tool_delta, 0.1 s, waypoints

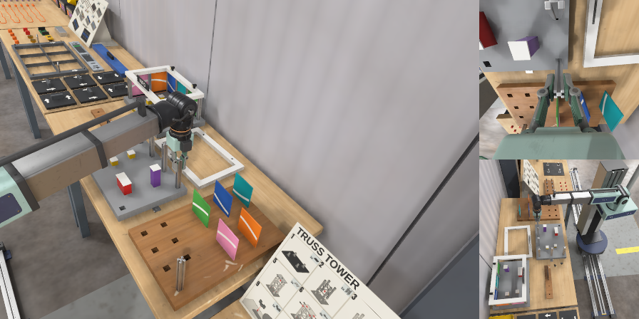R -98 702 827, 1 100 0, 78 0 62, 15. Base. Camera 805, 9 61 78, 99 -15 0

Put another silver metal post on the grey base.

R500500500501501499521 B500500500
